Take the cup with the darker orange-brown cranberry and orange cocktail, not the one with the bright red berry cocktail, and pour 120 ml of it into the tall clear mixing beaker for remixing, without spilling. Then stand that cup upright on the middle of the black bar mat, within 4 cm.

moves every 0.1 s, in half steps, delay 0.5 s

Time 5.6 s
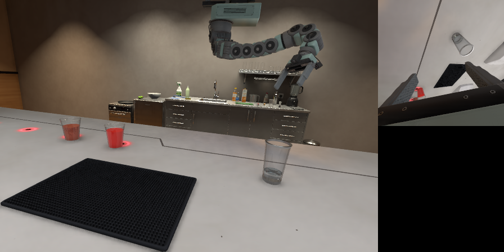C515 R610506462449578465535482408110e615453531

hold
B502501504
B506504513
B512507527
B517511540
B522515551
B526518560
B529520567
B531521572
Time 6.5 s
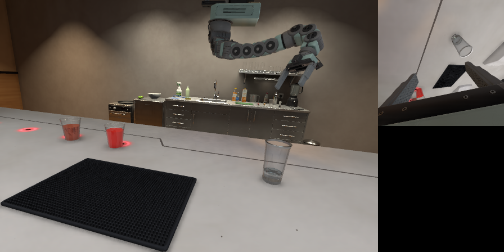C515 R612506462450578463538482409110e616453531

B531522574
B531522574
B530521571
B527519565
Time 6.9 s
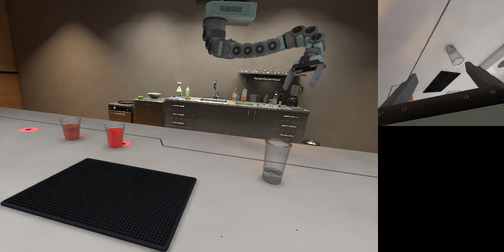C515 R627506465458578455554482418110e618453534

B524516557
B520513547
B516510536
B510506523
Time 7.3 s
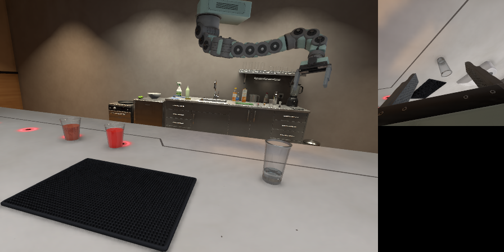C515 R642506472467578447569482430110e619453537

B503502510
hold
hold
hold
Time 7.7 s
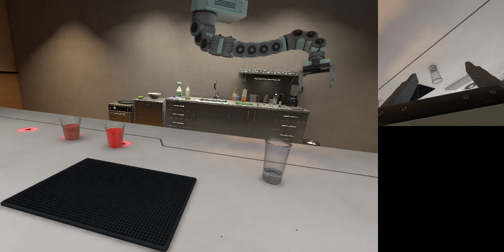C515 R654506479476578443580482443110e620453540

hold
R489500489501504496500e487498486
R478502473503508490500
R462502456504512485500
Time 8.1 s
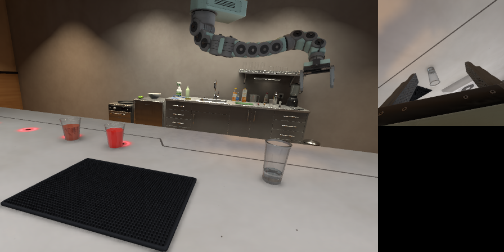C515 R656506481478578442581482445110e621453541

R449502444505516481500
R431502429507522475500
R416506421510526472500e441536459
R405504417509528469500e445536460
R402504421506530471500e443526457
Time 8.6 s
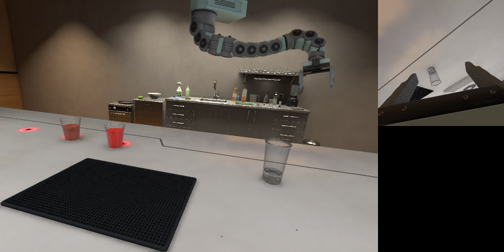C515 R654506479479580443579480442110e618453539

R397504422506532471500
R398500426506532471500
R392504433506534472500
R390502434503534474500
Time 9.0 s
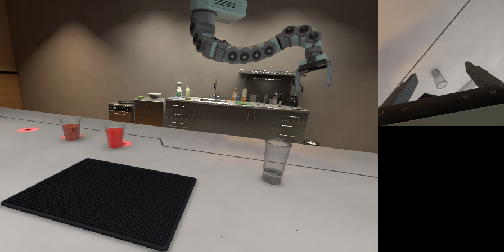C515 R640506464486586450565470430110e607459530

R388502440503534474500
R385504445503534474500
R383502449503536476500
R379500452502538478500
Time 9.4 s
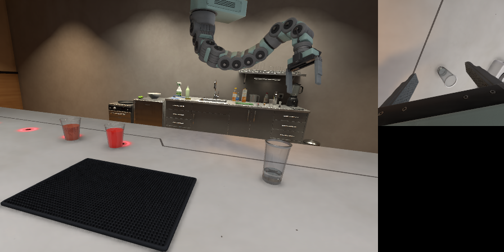C515 R619507448496590457540462416110e594464521

R377500457504538478500e423498462
R377502466504536478500e423496470
R374502469502538480500e429500470
R373502473500540484500
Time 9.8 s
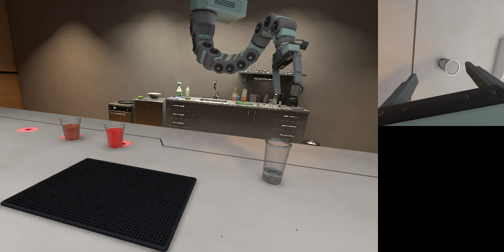C515 R595508435504591460510460409110e581467511

R375510473502542484500
R369506478501544488500
R370500489501544490500
R365498492500544492500
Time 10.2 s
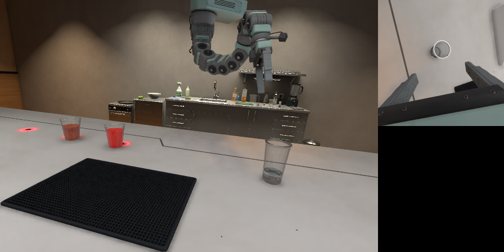C515 R569508426508591460478463410110e566467502

R364500497500544492500
R366500504500544492500
R367500509500544492500
R368500513498544491500
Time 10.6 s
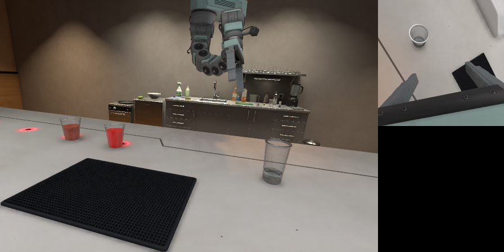C515 R542508421506591458448467421110e551469496

R368500519496544491500
R369500524494544492500e438500506
R370500528490544493500
R372502533485544494500
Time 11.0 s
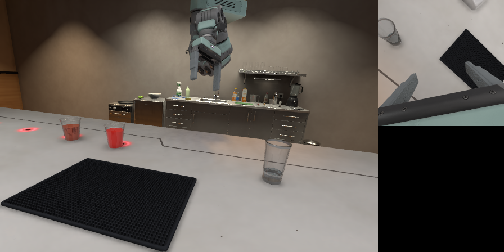C515 R510508421498591458421473445110e533469491

R373502537483544495500e461516522
R374502542480542497500
R373498546475542499500
R373498552473544501500
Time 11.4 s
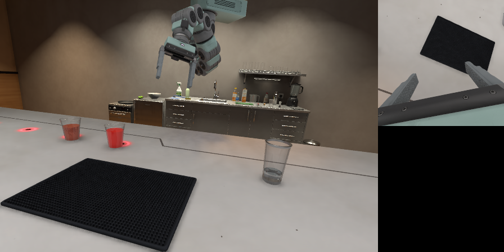C515 R481508425490589456406477475110e519470492

R378498557473542501500
R381498562473542501500
R382496567472542503500
R386498572472540503500e466542538
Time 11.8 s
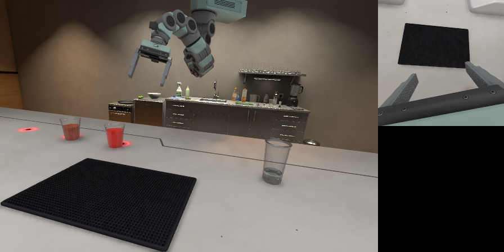C515 R458509431481585450402480504110e511473495

R387496579472540505500e462548539
R393496580472538505500
R397498586476536506500
R402498591480534505500
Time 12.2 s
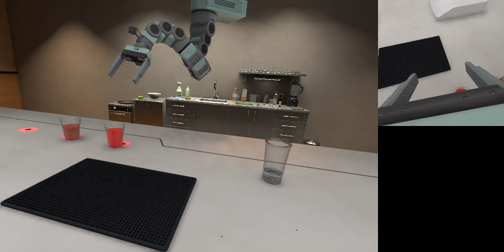C515 R428508445463573443410486541110e501480503

R405496594483530508500
R414500594489524509500e466516532
R428500588495520509500e468510526
R442498573498518506500
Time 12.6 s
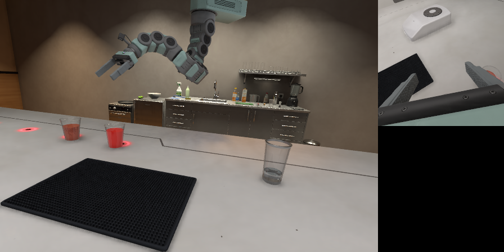C515 R405507462445560442425496567110e493488511

R458498555499514502500
R471498538499508502500
R486500519499504502500
hold
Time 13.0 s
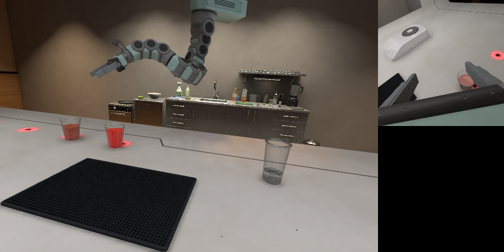C515 R387507479433552448439500579110e487491516

R500500500
hold
R500500500
R500506500e501502498
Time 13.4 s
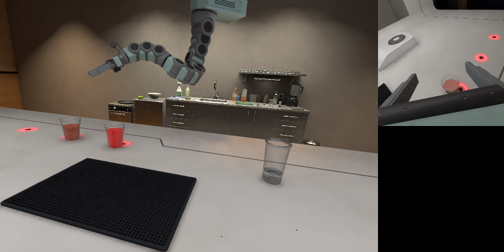C515 R377507492426550454447500585110e482492520

R500514500e501512498
R500526500e498526499
R500536500e500536500
R500546500e500544500
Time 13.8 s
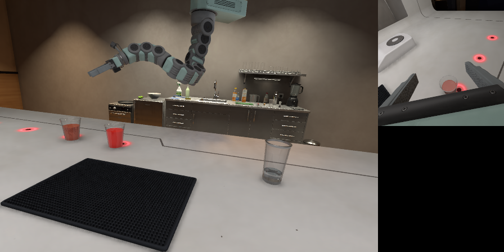C515 R377507492426550454447500585110e482492520

R500554500e501550502
R500548500e501546502
R502542501e500540500
R502540499e500540500
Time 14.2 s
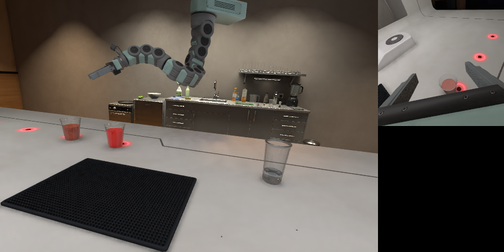C515 R377511492426550454447500585110e482495520

R500538500e498538499
R500538500e498538499
R500538500e498538499
R500538500e498538499
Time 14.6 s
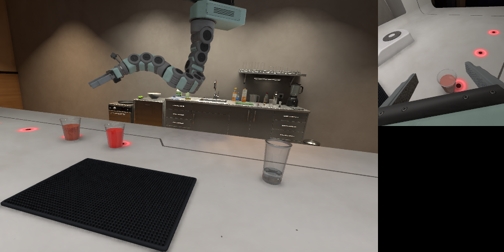C515 R377521492426550455448500585110e482505521

R500538500e498538499
R500538500e498538499
R500540500e500540500
R500538500e498540499
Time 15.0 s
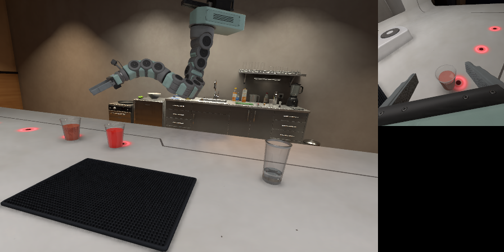C515 R377531492426550454447500585110e482515521

R500540500e498540499
R500540500e498540499
R500542500e500540500
R500540500e500538500
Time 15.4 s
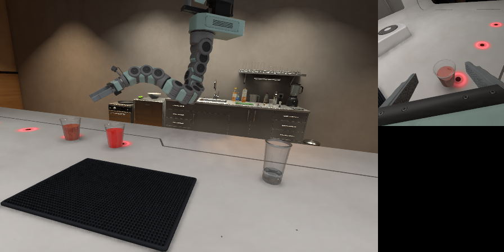C515 R377539492426550454447500585110e482523521

R500538500e500538500
R500538500e498538499
R500538500e498538499
R500534500e499536498
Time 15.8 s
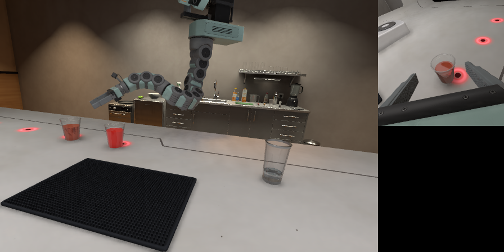C515 R377547492426550454447500585110e482530521

R502524501e497530495
R500512500e497518497
hold
R498500499
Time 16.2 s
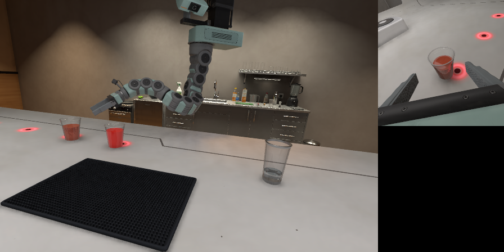C515 R377556492426550454447500585110e482540521

hold
hold
hold
R493508496
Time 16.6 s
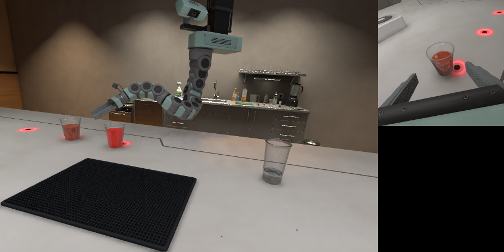C515 R377559492426550454447500585110e482544520

R484516491
R469526485e472528513
R460538480e460536518
R450546478e456530517
R446548470
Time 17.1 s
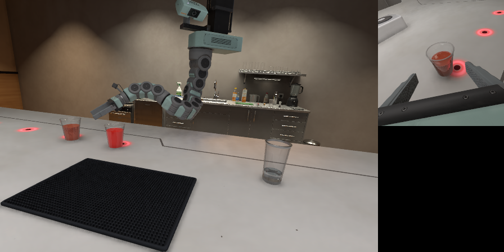C515 R377559492426550454447500585110e482544520

R444544470500500500500
R448538471
R456534473498500499500
R461530477
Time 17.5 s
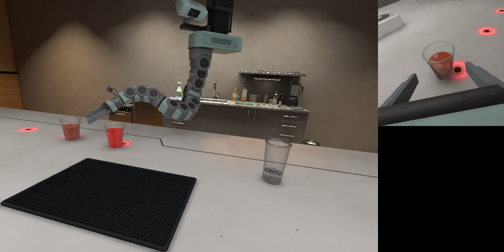C515 R368567488426550455448500585110e474550523

R470526481
R475518485
R481516486
R484512489
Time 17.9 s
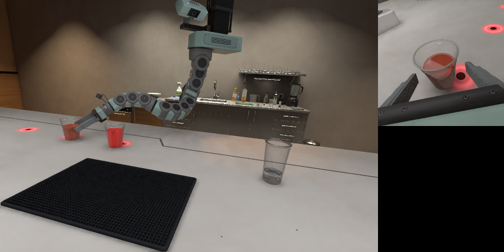C515 R358575482426550456448499585110e466552524

R491508493
hold
hold
hold
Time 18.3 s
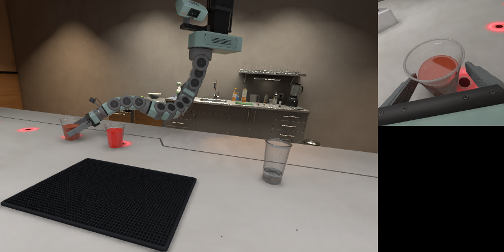C515 R351579478426550456448500586110e459554527

hold
R500500500500500500497
hold
hold
hold
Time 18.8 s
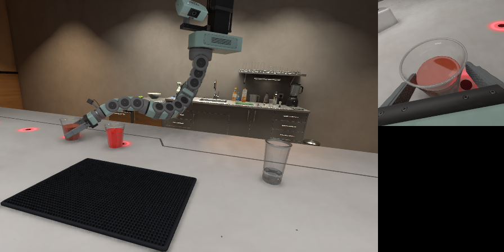C515 R349581477426550455448500585110e456554528

R500500500500500500497
hold
R500500500500500500497
hold
R500500500500500500497
hold
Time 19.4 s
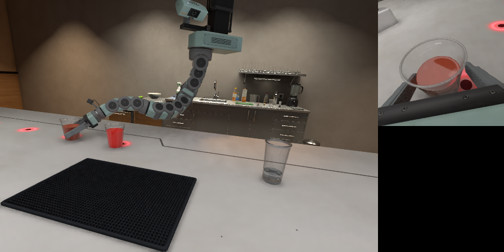C515 R349581477426550455448500585104e456554528

R500500500500500500497
hold
R500500500500500500497
hold
